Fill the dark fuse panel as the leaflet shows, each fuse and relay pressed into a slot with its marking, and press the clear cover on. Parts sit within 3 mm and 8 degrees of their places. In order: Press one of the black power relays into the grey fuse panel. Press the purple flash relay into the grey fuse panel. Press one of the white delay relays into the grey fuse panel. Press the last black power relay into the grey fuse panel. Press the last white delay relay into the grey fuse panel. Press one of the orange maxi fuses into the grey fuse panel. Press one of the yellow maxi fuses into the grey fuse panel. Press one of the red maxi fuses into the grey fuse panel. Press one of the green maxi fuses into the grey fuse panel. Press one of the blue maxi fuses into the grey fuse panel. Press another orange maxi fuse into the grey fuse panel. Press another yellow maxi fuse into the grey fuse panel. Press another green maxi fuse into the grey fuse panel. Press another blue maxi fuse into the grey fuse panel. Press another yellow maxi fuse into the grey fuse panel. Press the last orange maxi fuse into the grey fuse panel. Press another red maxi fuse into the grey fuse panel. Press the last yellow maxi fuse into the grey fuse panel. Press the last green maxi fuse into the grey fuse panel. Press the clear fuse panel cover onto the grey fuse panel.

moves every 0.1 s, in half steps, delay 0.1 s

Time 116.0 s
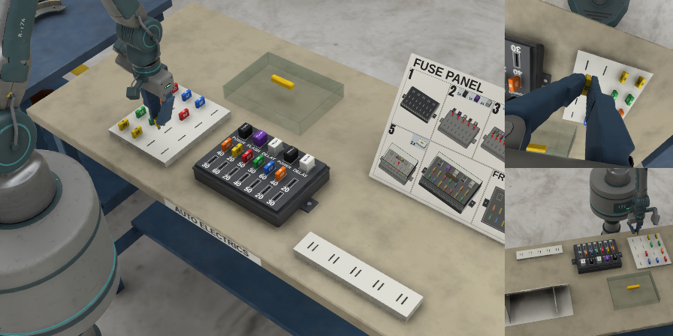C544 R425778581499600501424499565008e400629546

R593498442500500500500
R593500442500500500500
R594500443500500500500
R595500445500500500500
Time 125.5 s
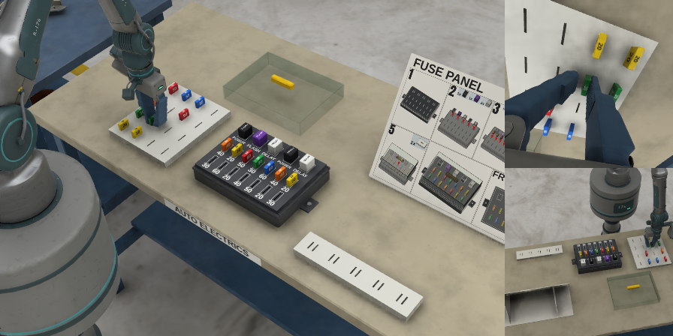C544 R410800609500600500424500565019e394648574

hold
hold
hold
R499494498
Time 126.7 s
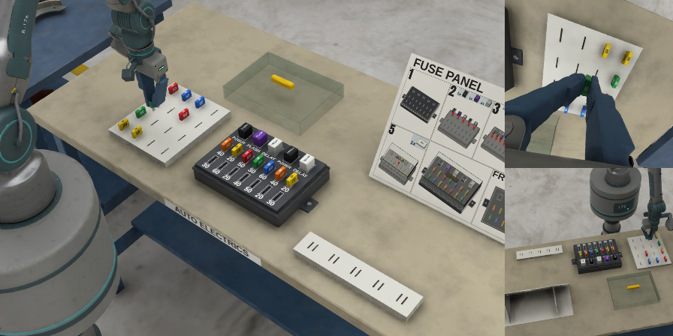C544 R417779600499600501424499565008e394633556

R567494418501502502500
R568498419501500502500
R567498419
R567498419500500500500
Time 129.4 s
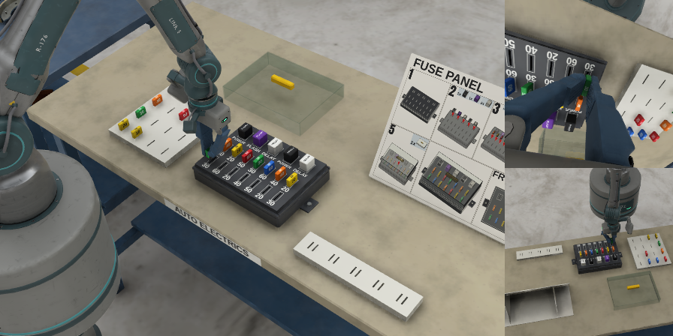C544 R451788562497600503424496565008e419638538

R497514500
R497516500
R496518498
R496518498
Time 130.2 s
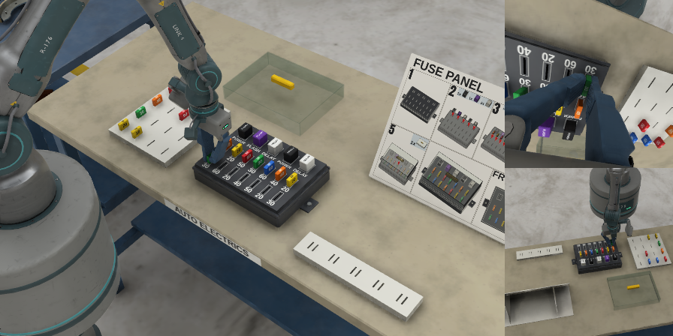C544 R451791562498600503424496565007e421640540

R496496498
R496494498
hold
hold
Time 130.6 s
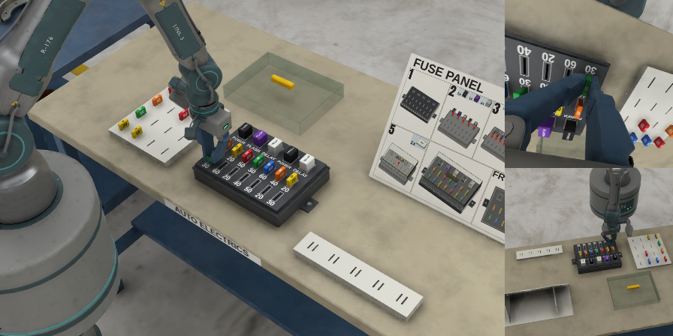C544 R451791562497600503424496565007e421640540

R497496500500500500514
R497496500500500500508
R497490500
R497480500
R497468500
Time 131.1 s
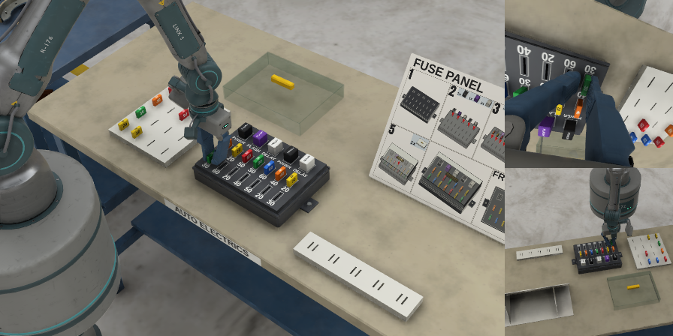C544 R451790562497600503424496565016e420639539

R494458503
R492458518
R491466538
R487480566
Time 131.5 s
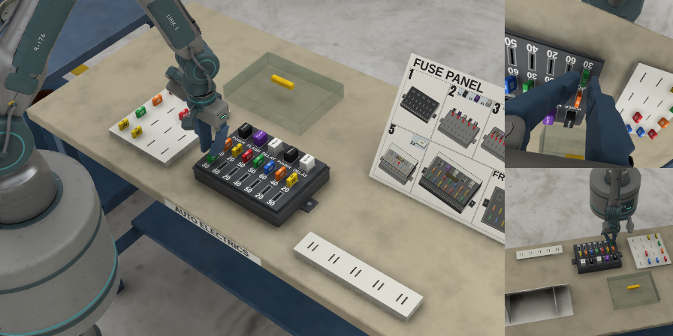C544 R450783564498600503424496565016e415634539

R483490588500500500503
R479496599499500499500
R478498601499500499500
R477498601499500499500
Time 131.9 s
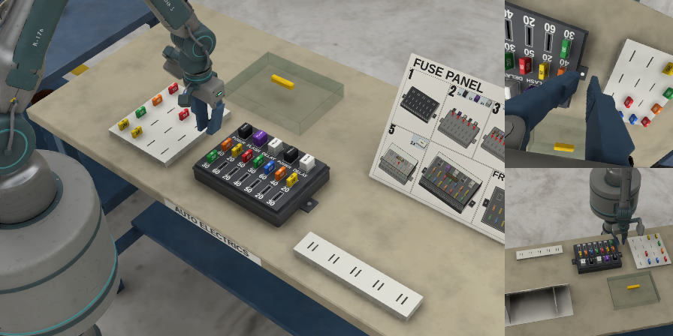C544 R447781583498600502424497565019e410637549

R479498599
R478498599500500497500
R478498599
R479502598500500497500
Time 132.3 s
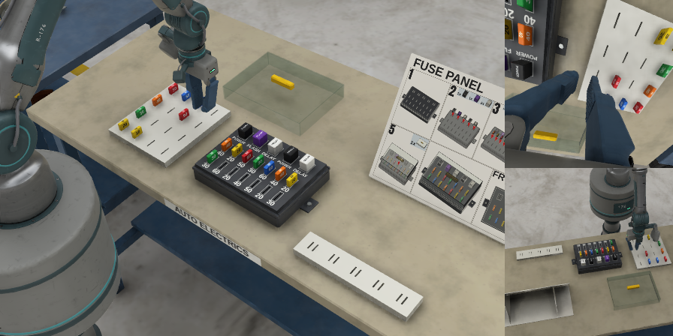C544 R443781604499600500424499565019e406642560

R481512594
R485530577
R488544553
R494542526
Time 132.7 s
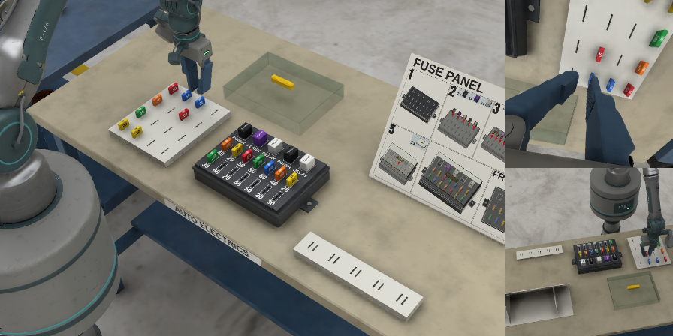C544 R439786622500600499425500566019e405651570

R498532510
R499516498
hold
hold
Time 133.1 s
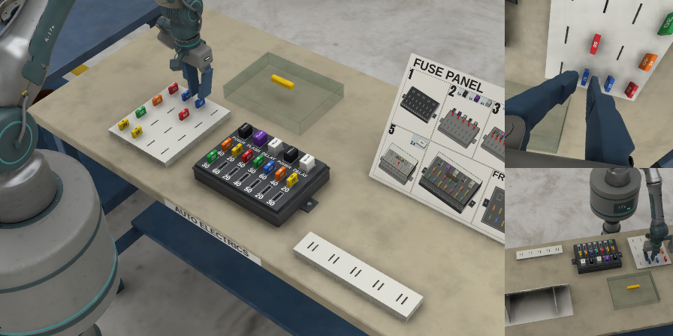C544 R438792624500600500424500566019e406654573

R499498498
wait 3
R500498497
hold
hold
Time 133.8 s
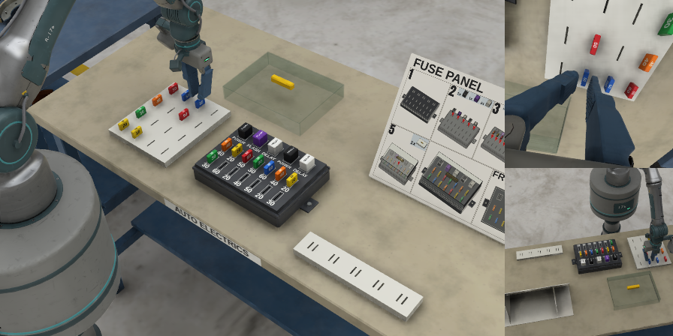C544 R439792624500600500424500566019e406654572

hold
R499506498
R499518498
R500528497
R500530497
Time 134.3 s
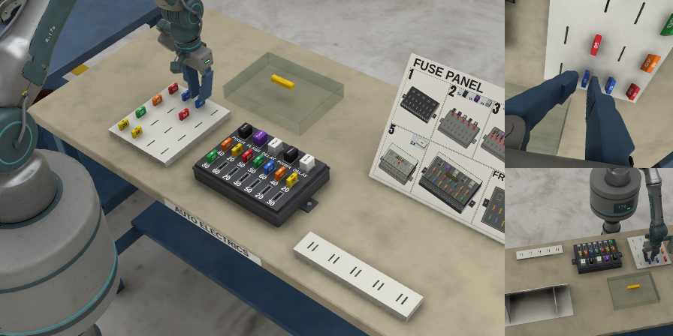C544 R439795624500600500424500566019e407657574

R500524497
R500514497
R500504497
R500500497
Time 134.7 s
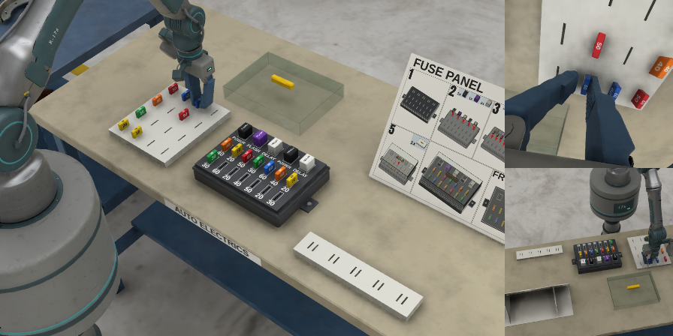C544 R439799624500600500424500566019e408659575

hold
R499498498500500500481
hold
hold
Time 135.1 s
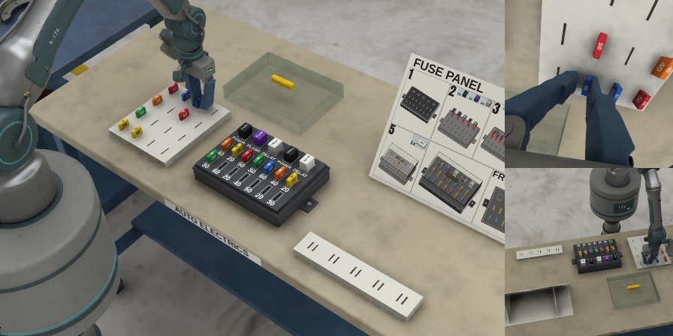C544 R439800623500600500424500566018e408659575

hold
hold
hold
R499494498
R499476498
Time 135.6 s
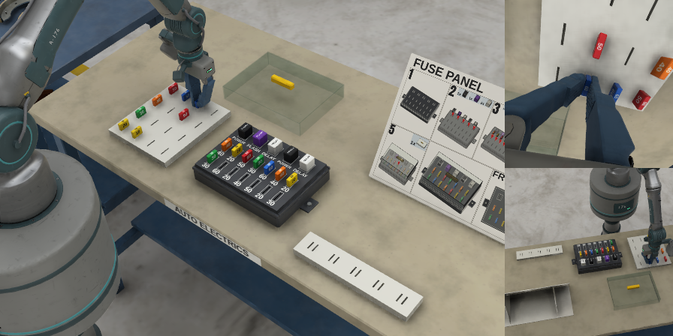C544 R439800623500600500424500566008e408659575

R500452497
R502424487
R505410472
R513418444
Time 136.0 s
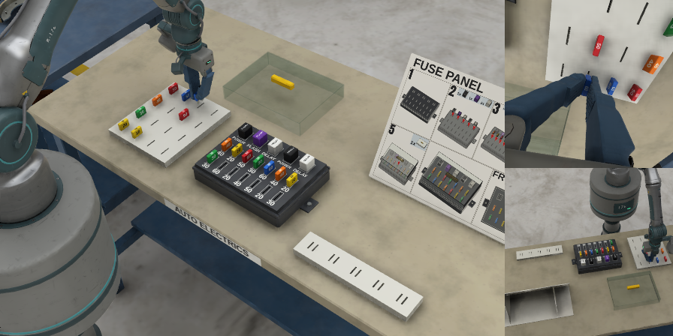C544 R440789622500600501424500565008e405649569

R520440419
R527468400500500503500
R527486391500500503500
R527498388500500503500
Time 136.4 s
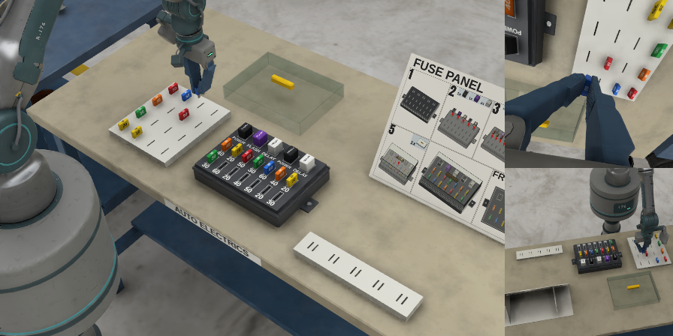C544 R444778605499600502424498565008e407640556

R527498391501500501500
R526498391501500501500
R526498391
R525498391499500501500
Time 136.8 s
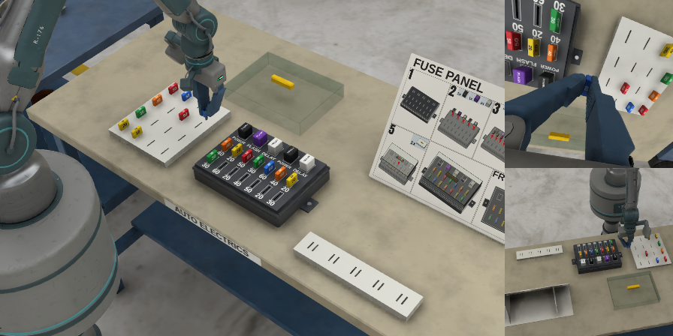C544 R450778582498600503424496565007e412635544

R525500394499500501500
R524508402
R521518416
R511528447
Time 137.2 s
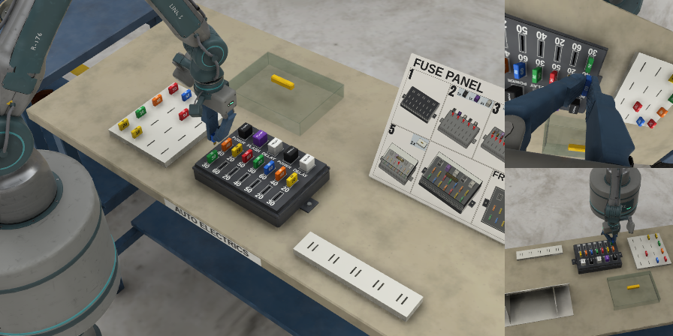C544 R456780561497600503424495565007e417634534

R504528475
R499518493
hold
hold
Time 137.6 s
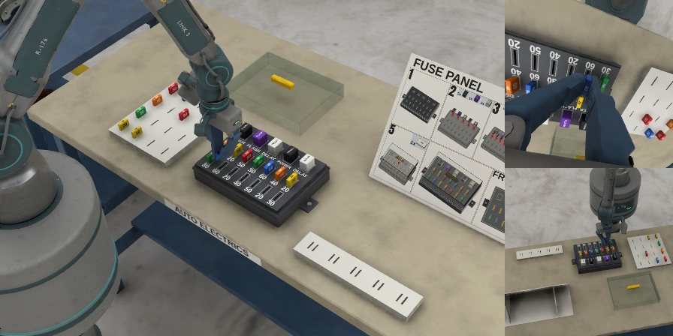C544 R458785556497600502424496565007e420637534

hold
hold
hold
R497506500499500499500
R496512501
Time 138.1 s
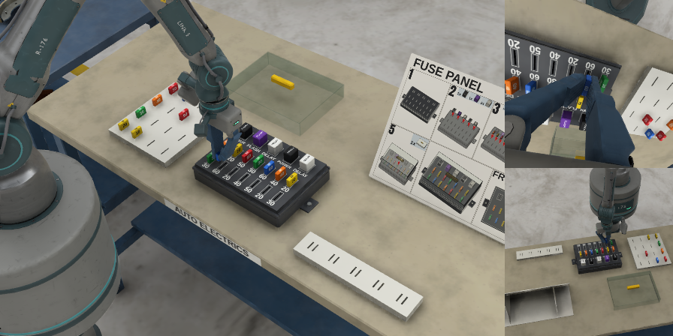C544 R458785556497600502424496565007e420637534

R496516501500500497500
R497514500500500497500
R497514497
R499514499
